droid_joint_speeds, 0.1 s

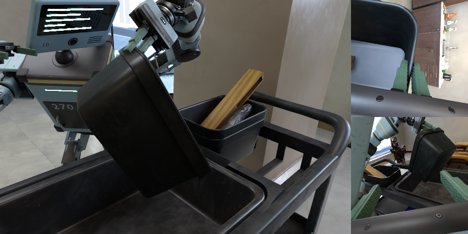R joints 100 11 -9 131 -100 84 12, 395 -38 1187, 24 97 -7, 97 -23 10, 110. L joints -1 131 62 64 132 -61 -131, 656 366 1254, 75 -43 -50, 20 -57 79, 9. Torso joints 281. Camera 1268 477 1372, -92 -2 -40, -3 100 3

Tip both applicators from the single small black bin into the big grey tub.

[0.06, -0.01, 0.00, -0.02, 0.00, 0.01, 0.03, 0.00, 0.08, -0.25, -0.26, 0.73, -0.16, 1.06, 0.70, 1.00, -0.015]
